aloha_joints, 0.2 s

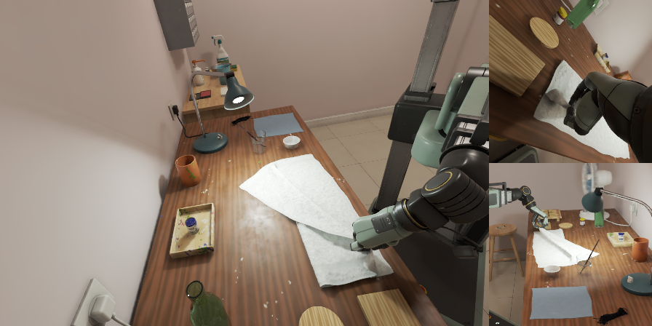R joints 4 86 21 22 -35 -76 47, 514 -133 32, -27 -12 -95, 62 -78 -8, 0, tips 18 36 105, 19 51 108, 6 45 63, -11 43 56. Torso joints 507. Camera 914 -93 567, -57 -58 -58, -63 77 -14
[0.073, 1.507, 0.021, 0.022, -0.607, -1.326, 0.819, 0.00, 0.018, 0.036, 0.105, 0.019, 0.051, 0.108, 0.006, 0.045, 0.063, -0.011, 0.043, 0.056, 0.507]

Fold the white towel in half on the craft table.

[0.058, 1.461, 0.021, 0.021, -0.620, -1.309, 0.858, 0.00, 0.020, 0.051, 0.097, 0.022, 0.036, 0.097, 0.006, 0.045, 0.063, -0.010, 0.043, 0.056, 0.507]
